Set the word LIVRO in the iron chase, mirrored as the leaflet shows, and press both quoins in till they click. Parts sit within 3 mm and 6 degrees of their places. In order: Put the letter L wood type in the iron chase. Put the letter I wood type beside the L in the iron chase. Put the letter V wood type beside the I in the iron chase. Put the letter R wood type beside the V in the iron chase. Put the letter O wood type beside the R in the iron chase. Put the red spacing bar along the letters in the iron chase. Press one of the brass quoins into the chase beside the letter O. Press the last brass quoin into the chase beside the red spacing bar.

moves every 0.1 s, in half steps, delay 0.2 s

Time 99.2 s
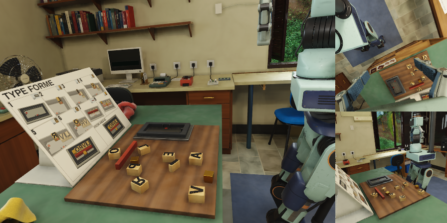C519 R562511398501600501457501410138e629420447

hold
B500502500
B500507500
B501514500
B501521500
B501527500
B501531500
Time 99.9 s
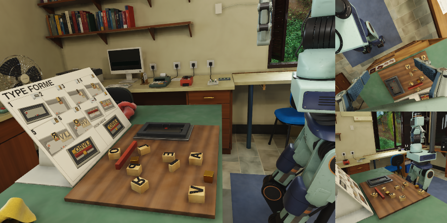C519 R561511394501600501457501410138e628420445

B501533500
B501534500
B501533500
B501530500
B501526500
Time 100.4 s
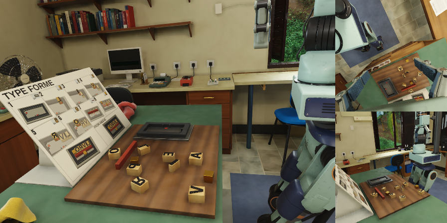C519 R553511378501600501457501410138e621420430

B501520500
B501514500
B501507500
hold
hold
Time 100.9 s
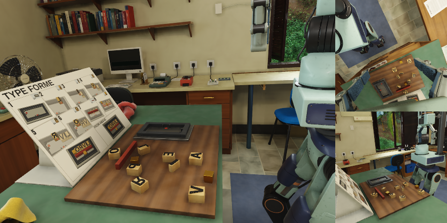C519 R548511368501600501457502410138e615420418

hold
hold
hold
R497500500500502500500
R486500496498508501500
R467502492493520504500
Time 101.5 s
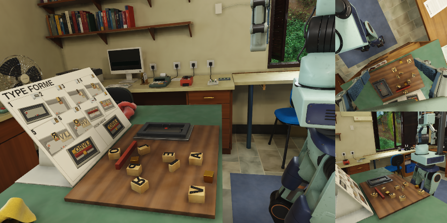C519 R548511368501600501457501410138e615420418

R443502489490534506500
R421502488487546509500
R400502491482556510500
R381504502481560511500
R364510520484558512500e444508469
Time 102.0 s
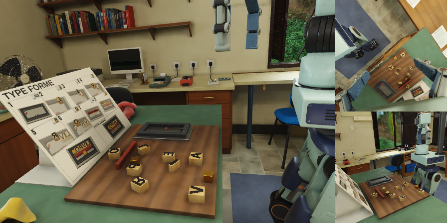C519 R534511365495600493433492426138e611420414

R353518537486556512500e430514473
R364536554497538508500e417520477
R393558563508508501500e408528479
R415574570516492494500e403536486
R425582578516488491500e402542497
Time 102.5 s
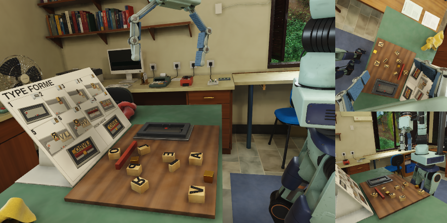C519 R499517374484598489409481463138e593423405

R434582580513486491500e407544509
R444580580508488491500e417546516
R456574572505490490500e427544523
R465568567503492492500e437542525
R473554555503494495500e454534524
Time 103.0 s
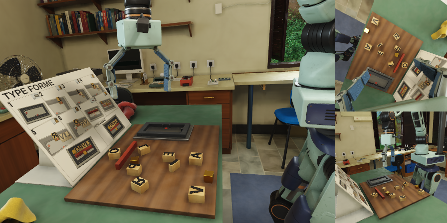C519 R481539395495600499412495452138e567435405

R483542541502496496500e467528520
R489530530500496497500e476520515
R495516515e489508509
R498504504
hold
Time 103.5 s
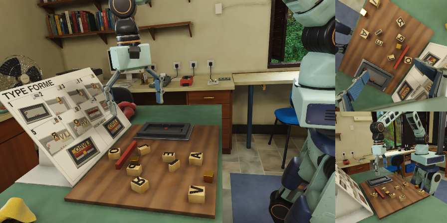C519 R476551407501600500415501448138e555444411

hold
R500504500500500500460
R500514500500500500460
R500540503500500500460
R501564504500500500460
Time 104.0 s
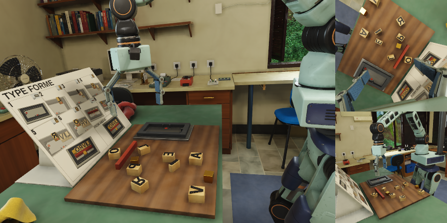C519 R476552407500600500415500448135e554445411

R501578504500500500460
R501580504500500500460
R500562503501500502460
R501540502501500502473
R503520497
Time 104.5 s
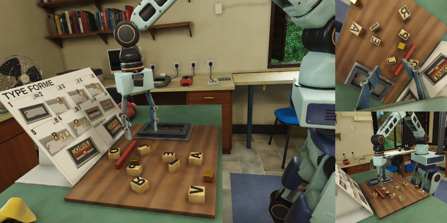C519 R476570408501600500415501448067e548451411

hold
hold
R499500498
hold
hold
hold
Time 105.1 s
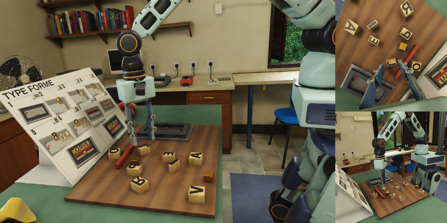C519 R476574408500600501415500448048e547453411

R500510500
R499520498
R499524498
R499520498
R499514498
R502508499
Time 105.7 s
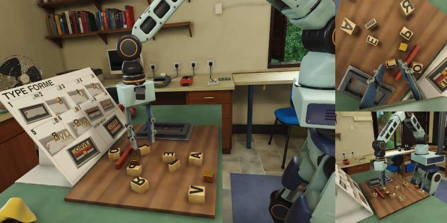C519 R476577407500600501415500448048e545455411

R502504499
hold
hold
R500500500500500500477
hold
hold
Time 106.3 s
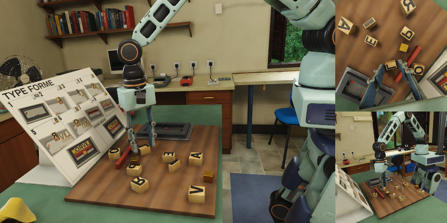C519 R476579407500600501415500448048e545456410

hold
hold
hold
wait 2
R500488500
R500476500
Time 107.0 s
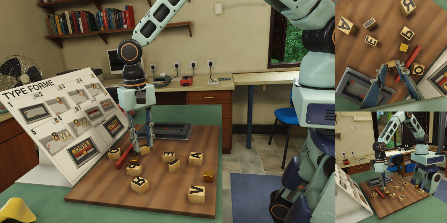C519 R476579407500600501415500448033e545456410

R500464500
R498456504500498500500
R500460521499488498500
R501470544499474498500
R503486577500454500500
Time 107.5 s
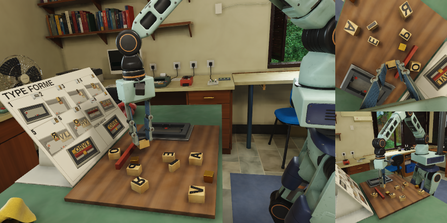C519 R476572407500600501415500447033e547452411

R504494605500436500500
R501498618500430500500
R500502616500432500500
R502506588500448500500
R503508556502468499500
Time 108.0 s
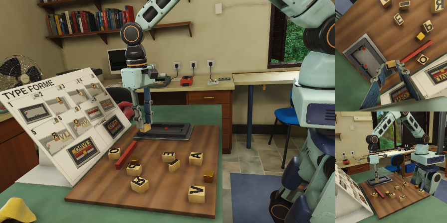C519 R476568430500600500447500415033e549450425

R501508526503484500500
R499506508
R500504500
R500502497500500500500
hold
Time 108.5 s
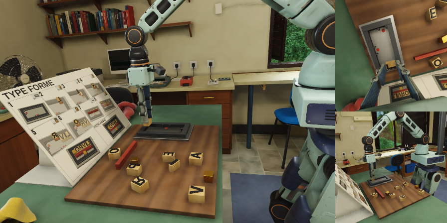C519 R476569444500600501473501404033e549452434

R500500500
hold
hold
R501506502
R501514502
R500520500
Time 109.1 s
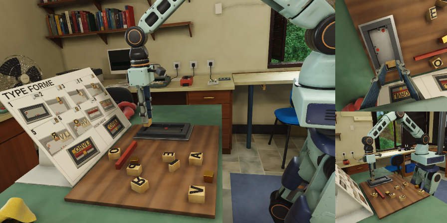C519 R476570443500600501473501404033e549452434

R497524500
R496524498
R496522498
R495514497
R495508497500498500514
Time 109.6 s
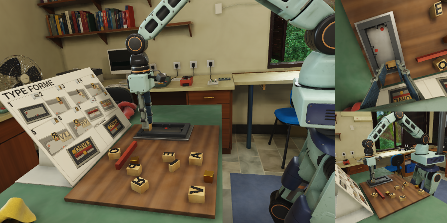C519 R475576443500600501473501404033e547455434

hold
R499500498
hold
hold
hold
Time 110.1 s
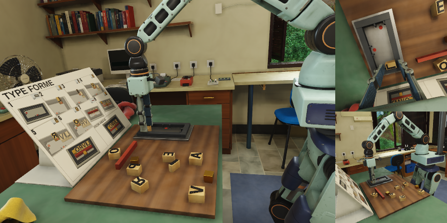C519 R474577443500600501474501404047e546457434

R500494500
R500488500
R503480497500502500500
R506478489
R514480467500506500500
R523484444500512500500
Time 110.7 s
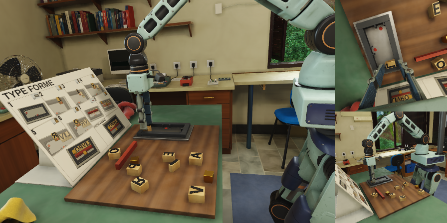C519 R475574442500600501473501404047e547455434

R533488413500520500500
R542492390500524500500
R547498380500524500500
R549502382500524500500
R550502383499526498500
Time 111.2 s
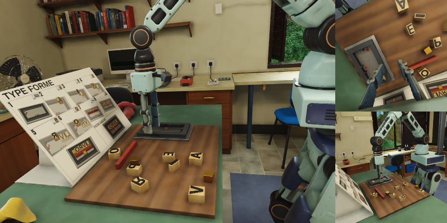C519 R483571421499600501458500409047e552447423

R550502383499526498500
R547504389499524498500
R545506396499522498500
R531508423500516500500
R519510449500512500500
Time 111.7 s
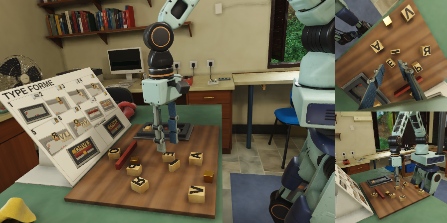C519 R497571389500600501438500421047e558442406

R509510477
R502508493
R500506500
hold
hold
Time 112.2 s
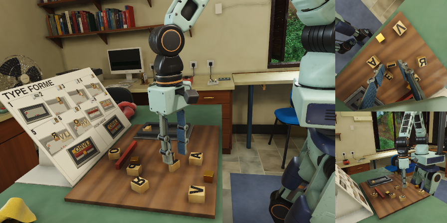C519 R500574380500600501433501426047e559442399

hold
R500510500
R500518500500498500500
R500522500
R500520500
R500514500
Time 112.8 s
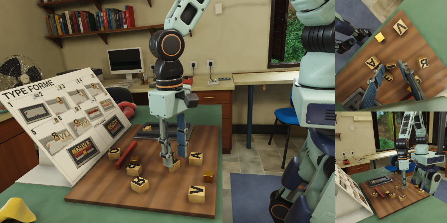C519 R500577380500600501433500426047e558443399

R500508500
hold
hold
R500500500500500500477
hold
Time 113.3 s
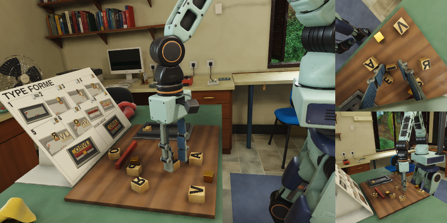C519 R500579380500600501433500426047e556445398

hold
hold
hold
hold
R501488502
R503474500
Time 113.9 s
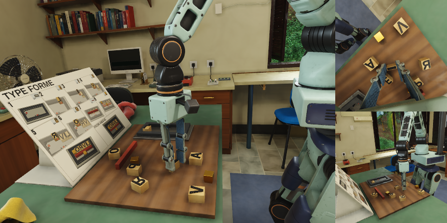C519 R500579380500600501433500425033e556445398

R500464500
R497460503
R493464519499496498500
R487470543499490498500
R477484578500484500500
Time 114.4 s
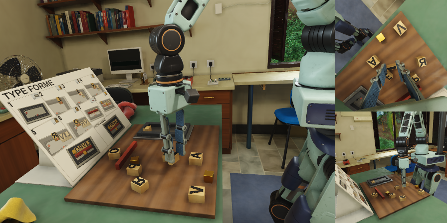C519 R500572380500600501433500425033e560442399

R468496604500478500500
R466502619500476500500
R468502622500474500500
R467500624501474502500
R464500621503474500500
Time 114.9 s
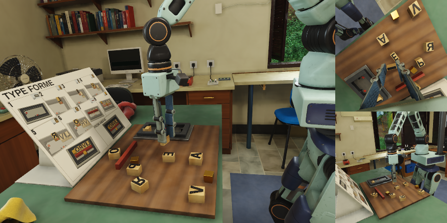C519 R494569402500600500446500416033e559441412

R464502618502474499500
R466506608500476500500
R474508583501482502500
R483508551501490502500
R491504523
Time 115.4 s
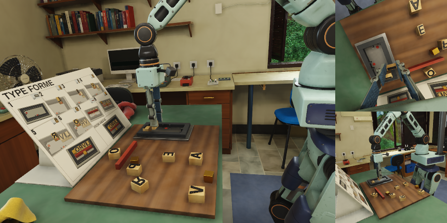C519 R484569435500600500468500405033e554446429

R495504507501498502500
R498502501
R500502500
hold
hold
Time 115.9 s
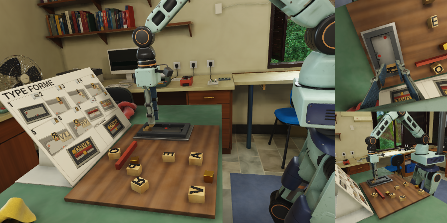C519 R482570442500600501473500404033e552449432

R500504500
R500512500
R498520501
R498524501
R496524498
R495522497
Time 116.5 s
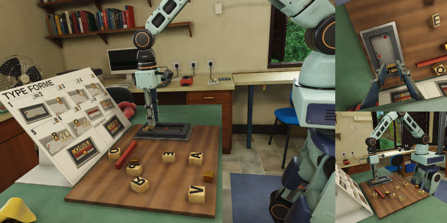C519 R482573442500600501473500404033e551450433

R493514495
R493506495500500500515
R495502497500500500514
hold
hold
